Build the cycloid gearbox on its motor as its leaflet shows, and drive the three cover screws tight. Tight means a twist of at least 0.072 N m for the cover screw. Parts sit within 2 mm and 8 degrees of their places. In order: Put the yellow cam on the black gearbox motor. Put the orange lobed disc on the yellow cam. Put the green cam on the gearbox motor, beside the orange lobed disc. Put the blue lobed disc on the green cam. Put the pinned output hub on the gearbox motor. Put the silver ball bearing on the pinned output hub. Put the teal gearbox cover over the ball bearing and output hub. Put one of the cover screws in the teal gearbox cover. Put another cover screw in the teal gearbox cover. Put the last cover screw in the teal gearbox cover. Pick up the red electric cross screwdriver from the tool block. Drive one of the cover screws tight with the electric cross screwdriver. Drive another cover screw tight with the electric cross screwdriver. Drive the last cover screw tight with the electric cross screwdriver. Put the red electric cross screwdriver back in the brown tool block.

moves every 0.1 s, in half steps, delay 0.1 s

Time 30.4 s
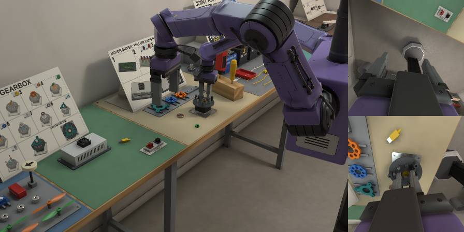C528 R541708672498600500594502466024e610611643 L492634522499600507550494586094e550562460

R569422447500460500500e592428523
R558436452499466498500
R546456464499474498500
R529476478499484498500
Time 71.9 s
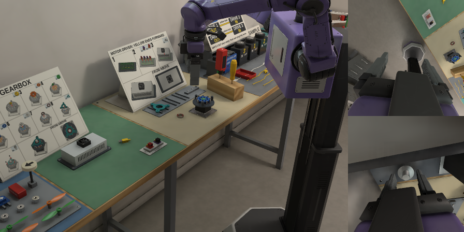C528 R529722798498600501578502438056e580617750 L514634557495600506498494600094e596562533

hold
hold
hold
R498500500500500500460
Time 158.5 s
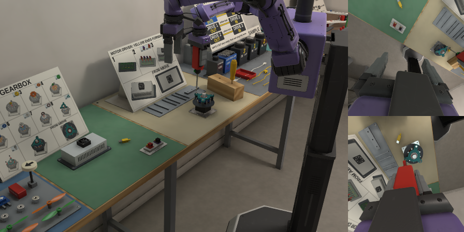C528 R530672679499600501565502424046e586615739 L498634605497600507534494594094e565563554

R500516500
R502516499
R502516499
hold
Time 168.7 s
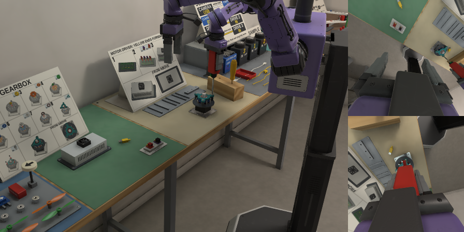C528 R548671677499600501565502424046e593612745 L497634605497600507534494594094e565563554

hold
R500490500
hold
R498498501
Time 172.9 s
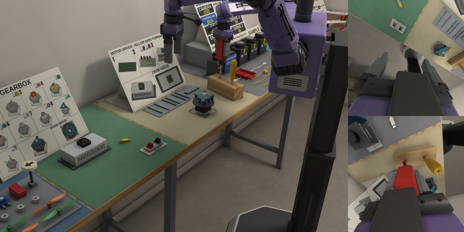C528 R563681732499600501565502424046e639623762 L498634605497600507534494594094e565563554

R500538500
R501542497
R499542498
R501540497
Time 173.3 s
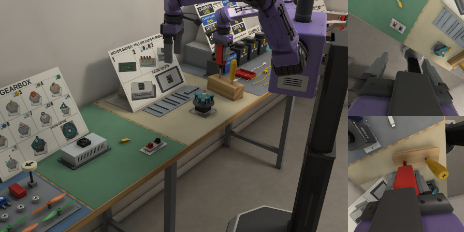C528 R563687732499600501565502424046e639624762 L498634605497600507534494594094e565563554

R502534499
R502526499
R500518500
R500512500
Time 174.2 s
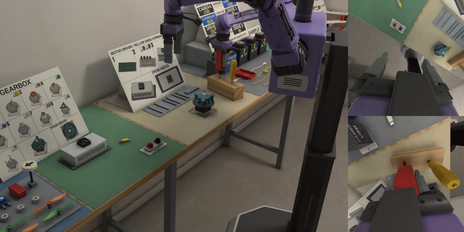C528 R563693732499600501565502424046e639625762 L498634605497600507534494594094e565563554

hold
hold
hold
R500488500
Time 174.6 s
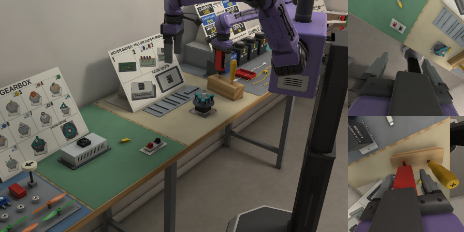C528 R563693732499600501565502424072e639625762 L498634605497600507534494594094e565563554

R500466500
R500436500
R500408500
R500390500
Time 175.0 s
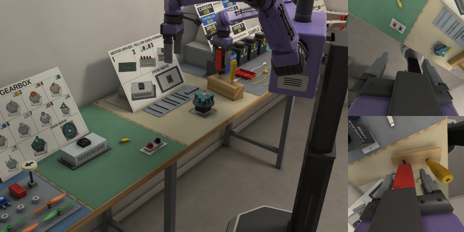C528 R563683732498600501565502424072e640623762 L498634605497600507534494594094e565563554

R499380498e494482500
R499386498
R499400498
R500426500
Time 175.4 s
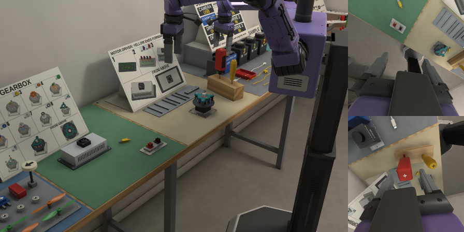C528 R563666731498600501565502424072e639620762 L498634605497600507534494594094e565562554

R500454500
hold
hold
hold
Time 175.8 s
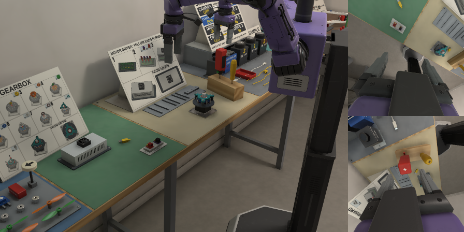C528 R563662732499600501565502424072e638619762 L498634605497600507534494594094e565562554

hold
hold
hold
hold
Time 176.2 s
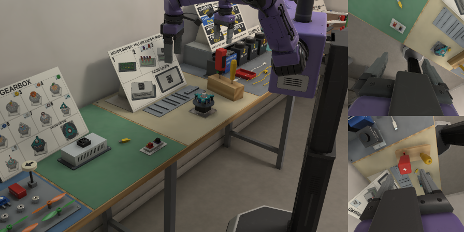C528 R563662732499600501565502424072e638619762 L498634605497600507534494594094e565562554

hold
hold
hold
hold
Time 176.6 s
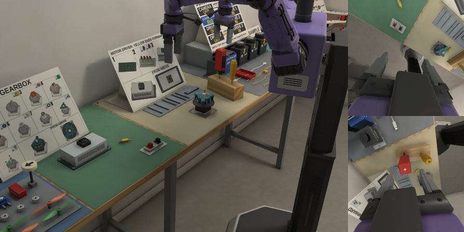C528 R563662732499600501565502424072e638619762 L498634605497600507534494594094e565562554

done
